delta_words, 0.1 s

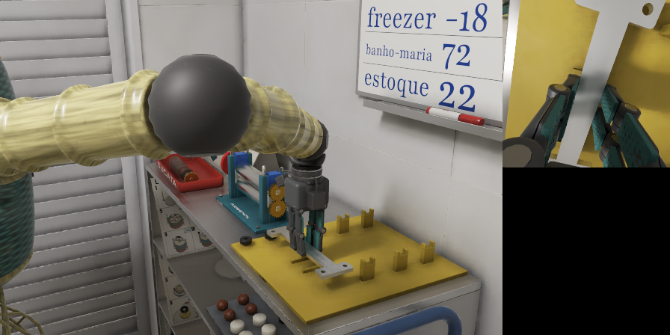R 110 481 976, 0 100 0, 91 0 42, 27. Base. Camera 546, -1 30 95, 100 2 0

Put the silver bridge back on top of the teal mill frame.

R left 1 up 8 away 5 close 11 B500500500
